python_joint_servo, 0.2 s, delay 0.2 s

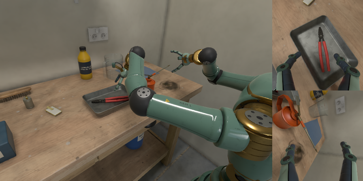R joints 77 24 -49 128 21 -111 70, 453 -57 202, 91 1 -42, 41 -19 89, 83, tips 0 -50 97, 0 49 97. L joints 96 32 -73 75 -128 105 -3, 549 219 114, 32 41 -85, 81 -59 2, 62, tips 0 37 96, 0 -36 96. Torso joints 309. Camera 56 543 447, 63 -58 -52, -65 -76 5
right.servo_j([1.342, 0.422, -0.850, 2.229, 0.374, -1.930, 1.214])
right.gripper.move(0.083)
right.move_thumb(0.000, -0.050, 0.097)
right.move_index(0.000, 0.049, 0.097)
left.servo_j([1.671, 0.559, -1.278, 1.306, -2.231, 1.838, -0.046])
left.gripper.move(0.062)
left.move_thumb(0.000, 0.037, 0.096)
left.move_index(0.000, -0.036, 0.096)
torso.move(0.309)

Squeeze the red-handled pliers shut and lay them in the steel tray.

right.servo_j([1.342, 0.422, -0.851, 2.227, 0.374, -1.928, 1.213])
right.move_index(0.000, 0.048, 0.097)
left.servo_j([1.719, 0.651, -1.242, 1.486, -2.171, 1.867, -0.146])
left.gripper.move(0.067)
left.move_thumb(0.000, 0.040, 0.096)
left.move_index(0.000, -0.039, 0.096)
